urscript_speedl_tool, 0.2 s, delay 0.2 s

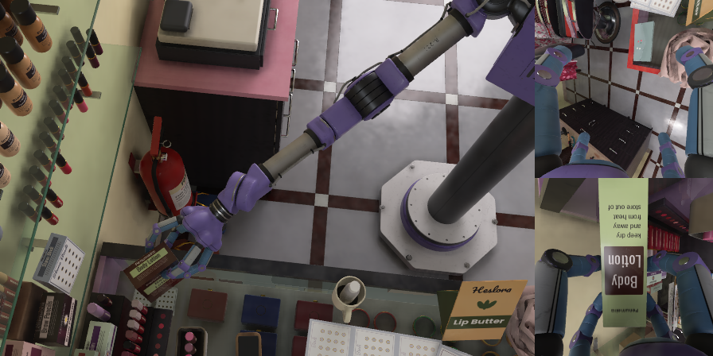R -234 1393 347, -74 36 -58, 24 -66 -71, 78, tips 0 -50 178, 49 3 177, 4 48 177, -46 -4 177. L 866 1073 163, -14 82 -56, -70 31 64, 195, tips 0 110 179, 110 0 179, 0 -110 179, -110 0 179. Camera 1555, 2 92 38, 100 -2 0

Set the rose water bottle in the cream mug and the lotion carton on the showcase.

speedl(in_tool([0.056, 0.034, -0.146, -0.16, 0.14, -0.11]), a=5) # right
rq_move(173) # right
set_thumb([0.000, 0.000, 0.000]) # right
set_index([0.000, 0.000, 0.000]) # right
set_middle([0.000, 0.000, 0.000]) # right
set_ring([0.000, 0.005, -0.002]) # right
speedl(in_tool([0.000, 0.000, 0.000, 0.00, 0.00, 0.00]), a=5) # left
rq_move(0) # left
set_thumb([0.000, 0.000, 0.000]) # left
set_index([0.000, 0.000, 0.000]) # left
set_middle([0.000, 0.000, 0.000]) # left
set_ring([0.000, 0.000, 0.000]) # left
